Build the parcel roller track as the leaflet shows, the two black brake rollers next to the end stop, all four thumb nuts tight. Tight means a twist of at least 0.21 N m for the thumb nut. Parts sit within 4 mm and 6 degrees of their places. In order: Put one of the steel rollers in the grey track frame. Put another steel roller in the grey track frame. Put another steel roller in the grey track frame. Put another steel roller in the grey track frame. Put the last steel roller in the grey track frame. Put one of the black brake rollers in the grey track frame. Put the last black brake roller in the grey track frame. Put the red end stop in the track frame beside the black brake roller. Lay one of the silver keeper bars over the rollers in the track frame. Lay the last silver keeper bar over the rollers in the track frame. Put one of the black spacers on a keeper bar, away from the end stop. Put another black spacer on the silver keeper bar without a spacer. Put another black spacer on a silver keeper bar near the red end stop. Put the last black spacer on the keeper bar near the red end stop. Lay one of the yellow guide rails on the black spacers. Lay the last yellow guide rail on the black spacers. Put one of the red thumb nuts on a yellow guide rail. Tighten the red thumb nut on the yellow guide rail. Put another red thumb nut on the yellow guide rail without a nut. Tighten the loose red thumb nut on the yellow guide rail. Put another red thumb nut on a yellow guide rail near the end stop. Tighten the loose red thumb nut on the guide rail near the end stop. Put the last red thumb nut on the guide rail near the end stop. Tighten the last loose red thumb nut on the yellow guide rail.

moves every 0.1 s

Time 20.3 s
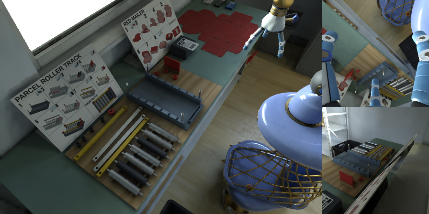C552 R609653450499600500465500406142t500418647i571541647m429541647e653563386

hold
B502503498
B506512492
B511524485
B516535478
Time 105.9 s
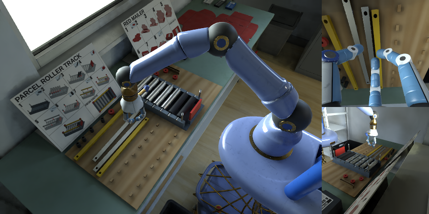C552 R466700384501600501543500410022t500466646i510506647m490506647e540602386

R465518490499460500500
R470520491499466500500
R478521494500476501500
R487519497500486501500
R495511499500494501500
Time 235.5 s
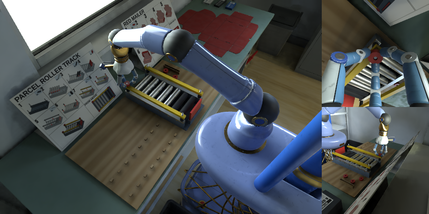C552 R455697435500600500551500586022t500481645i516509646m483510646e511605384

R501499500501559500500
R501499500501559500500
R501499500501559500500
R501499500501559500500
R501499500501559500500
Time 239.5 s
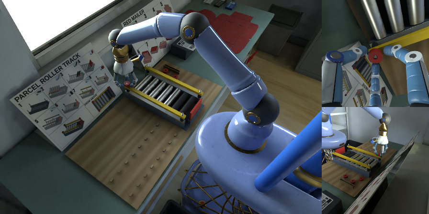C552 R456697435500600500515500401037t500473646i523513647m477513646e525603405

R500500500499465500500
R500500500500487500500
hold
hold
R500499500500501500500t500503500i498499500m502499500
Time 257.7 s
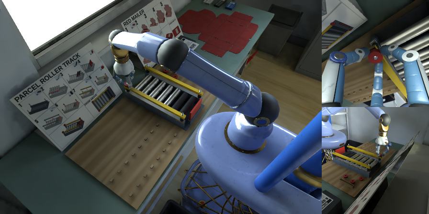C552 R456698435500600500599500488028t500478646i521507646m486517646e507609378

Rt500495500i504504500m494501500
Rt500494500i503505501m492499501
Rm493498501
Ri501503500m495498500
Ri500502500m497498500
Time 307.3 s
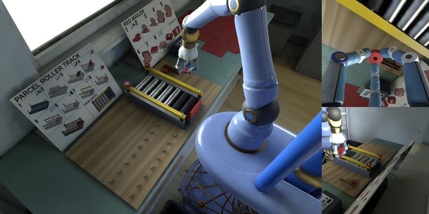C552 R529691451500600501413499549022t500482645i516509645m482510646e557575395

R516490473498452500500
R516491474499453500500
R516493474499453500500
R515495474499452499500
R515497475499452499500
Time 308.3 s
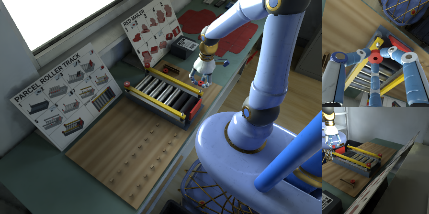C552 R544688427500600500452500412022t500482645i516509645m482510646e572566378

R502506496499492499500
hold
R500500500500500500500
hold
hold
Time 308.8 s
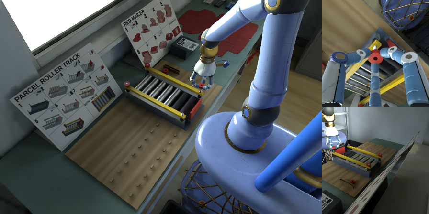C552 R544690425500600500459500409022t500482645i516509645m482510646e571566379

R500506500
R500512500
R500513500
R501510500i479492488m524487485
R501505500
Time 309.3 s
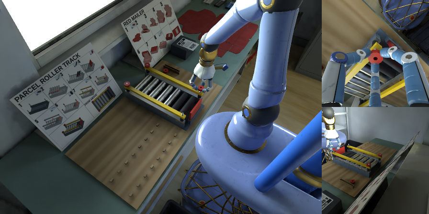C552 R545694426500600499459500409022t500482645i516509645m482510646e570567383

R500502500
hold
hold
R500503500
R501507500501502500500
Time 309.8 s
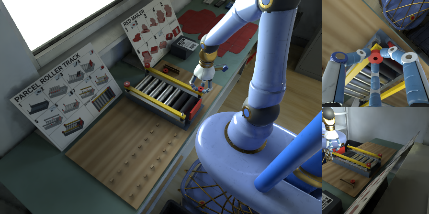C552 R545696426500600500458500409022t500482645i516510645m482510646e570568384

R501506500501511500500
R500502499500523500500
R500500499500539500500
R500501499500553500500
R500501499500559500500t499516492i478492488m524487485
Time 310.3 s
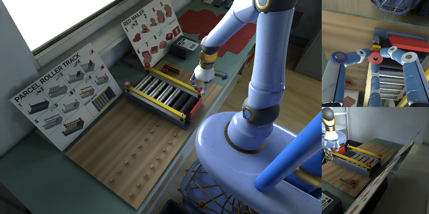C552 R545697425500600500412500452022t500482645i516509645m482510646e568568384

R500500500500560500500
R499500500500560499500
R499501500500560499500
R499501500500560500500
R499500500501560500500
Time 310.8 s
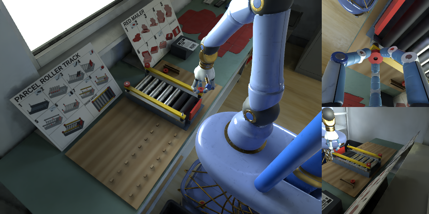C552 R545697425500600500417500556022t500482645i516509645m483510645e565568382

R499500500500560500500
R499500501500560500500
R500500501500560500500
R500500501500559499500
R500500501500559499500t499515492i478493488m524486484e488502496
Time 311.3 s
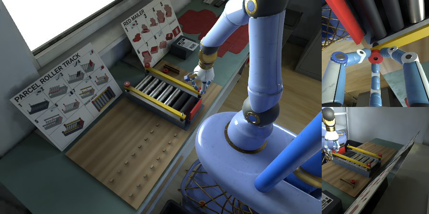C552 R544697425500600500512500599022t500482645i516509645m483510645e561568380

R500500501501560500500
R500500501501560500500
R500500501500560500500
R501500501500560500500
R501500501500559499500
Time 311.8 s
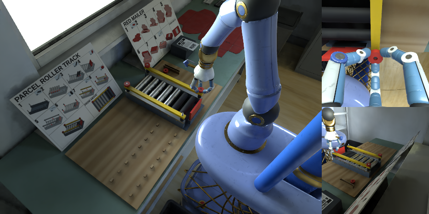C552 R544697426500600500594500535022t500481645i516509645m483510645e555569378

R501500501500559499500
R501500500501560499500
R501500500501560500500
R501500500500559500500
R501500500500559499500
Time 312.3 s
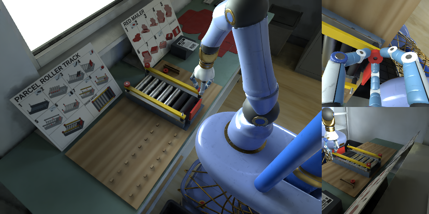C552 R545697426500600500574500433022t500482645i516509645m482510645e549571375

R501500500500560499500
R501500500500560499500e474510489
R501500499500557499500e461518484
R501500499500546499500i477493488m525485484e456524482
R500500499500534500500e460526484
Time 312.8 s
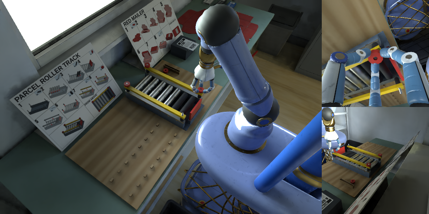C552 R545697426500600500487500401022t500482645i516509645m482510645e532578368

R500500500500528500500e462528486
R501500499500527499500e448547484
R500500500500520499500e451551485
hold
Rt499516493i478492488m526486483e493509498
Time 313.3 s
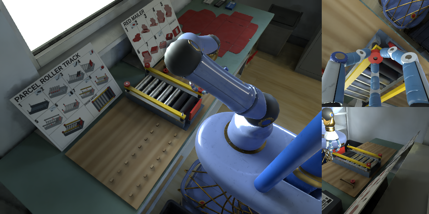C552 R545697426500600500455500411022t500482645i516510645m482509646e512597361

R500500500500500501500
Rt499515493m525487484
R500500500500500500500t499514493i480492489m524488485
Rt500507497i490497496m512494494
R500499500500498500500t500499500i500500501m500499500
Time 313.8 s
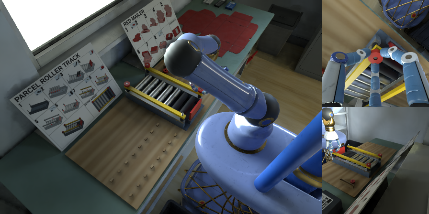C552 R545697426500600500455500411023t500481645i516510646m482510646e512597361

R500499500500494500500i501501500m499500500
R500499500500490500500t500498500m499501500
R499500501500480500500i501501499m499501499
R500500501500469500500t500497500i503501500m498502500
R500500500500457500500i503501500m498502500
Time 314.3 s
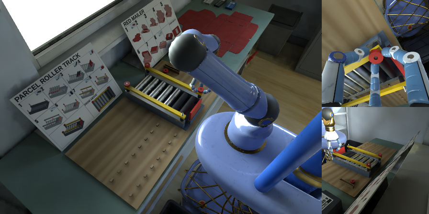C552 R545697426500600500491500400030t500478646i519512646m479511646e515594362

R500499500500448500500m499501500e517481505
R500499500500443500500t500499500i502501500
R500500500500442500500t500498500i502501500m499501500
R500500499500441501500
R499499499500441501500t500498501m499501501
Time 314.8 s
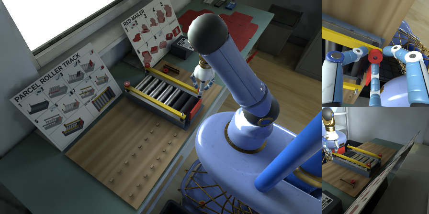C552 R545697426500600500582500442035t500475646i522513646m477513646e526582366

R500499500500442500500i501501501
R500500500500442500500
R500500500500441500500t500499500e523487509
R500499500500441501500
R500499500500442500500
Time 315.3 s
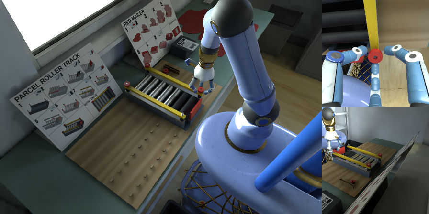C552 R545697426500600500590500545037t500473647i523514647m477513647e540574371

R500500500500442500500
R500500500499442500500
R500500499499442500500
R500499500499442501500
R500499499500442501500
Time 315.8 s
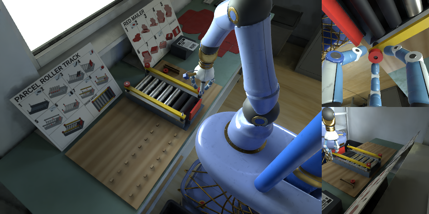C552 R545696426500600500504500600038t500473647i523514647m477513647e550570375

R500500500500442501500
R501500500500442500500
R501500501499442500500e508499504
R500500500499441500500
R500500500500441500500
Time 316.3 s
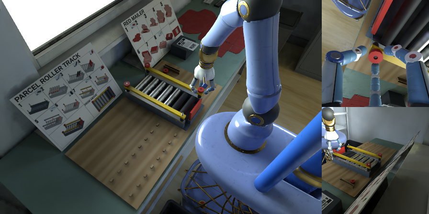C552 R545697425500600500414500551038t500473647i523514647m477513647e556569378

R500499500500442500500
R501500500499442500500
R500500500499442500500
R500500500500442501500
R500499500500442501500
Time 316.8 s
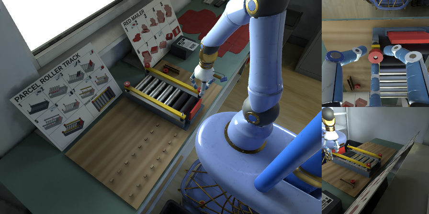C552 R545697425500600500414500449038t500473647i523514647m477513647e561568380

R500500500500456500500
R500500501500479500500
hold
hold
Rt500501500i499499500m501500500
R500500499500501500500t500505500i495497500m505498500
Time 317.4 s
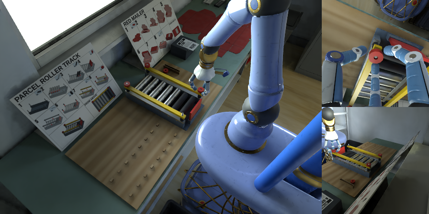C552 R545697426500600500432500427037t500473647i523514647m477513647e563568381

R500500499500503500500
R500500500500507500500t500505500i495497500m505497500
R500500500500513500500i498498500m502499500
R500500500500525500500t500505498i493495497m507495497
R500500500500536499500t500509495i486492492m514491492
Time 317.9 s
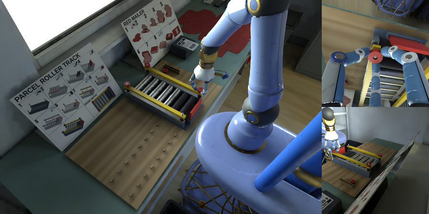C552 R545697425500600500418500443026t500479647i518510647m482512647e562568381

R500500500500547499500t500509496i488493493m512491493
R501499500500555500500t500509496i487493493m513490493e490500495
R501499500500559500500t500513494i482491490m518487490
R500499500500559500500t500515492i479489487m520486487
R500499500500559499500t500515493
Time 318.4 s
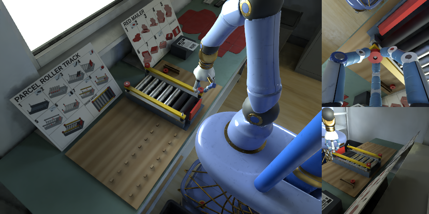C552 R544697425500600500407500536023t500481645i516509646m484512646e557568379

R501499499500559499500i480489488m519486488
R500499499501559500500
R501499499501559500500m519485488
R500499500500559500500
R500499500500559499500e484504492
